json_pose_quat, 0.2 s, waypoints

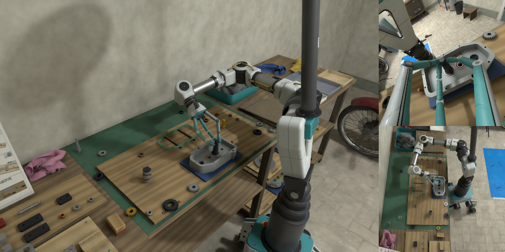R 373 66 98, -80 29 -52, 60 38 -71, 15, tips 0 -12 199, 19 10 198, -7 -5 194. Base. Camera -42 1008 872, 42 -71 -56, -85 -53 3
{"arm": {"position": [0.373, 0.066, 0.098], "rotation": [0.466, -0.535, -0.689, 0.151], "gripper": 0.015, "thumb": [0.000, -0.012, 0.199], "index": [0.019, 0.010, 0.198], "middle": [-0.007, -0.005, 0.194]}, "base": [0.000, 0.000, 0.000]}

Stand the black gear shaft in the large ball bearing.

{"arm": {"position": [0.374, 0.065, 0.104], "thumb": [0.000, -0.013, 0.199], "index": [0.020, 0.010, 0.198], "middle": [-0.008, -0.005, 0.194]}}
